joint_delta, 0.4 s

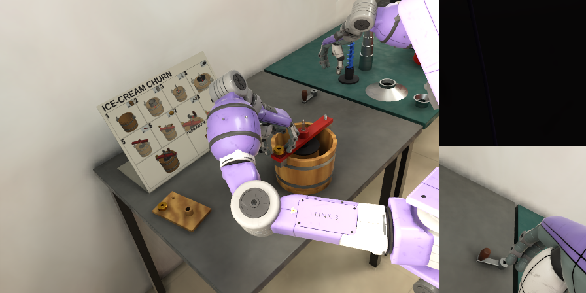R joints 136 47 -77 84 -115 86 -131, 661 -270 961, 0 0 -100, 97 -26 0, 47, tips 15 16 124, 24 77 125, 7 78 125, -10 40 66. L joints 124 38 -61 79 119 -106 -66, 519 142 945, 0 0 -100, 48 88 0, 39, tips 15 -20 124, 24 -73 125, 6 -74 126, -10 -41 64. Torso joints 246. Base. Camera -19 678 1557, 66 -44 -61, -64 -76 -14

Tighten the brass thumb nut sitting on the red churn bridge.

R500500500500500500500501t500500500i500500500m500500500r500500500 L486552513573478585631499t500500500i500500500m500500500r500501502 B500500500
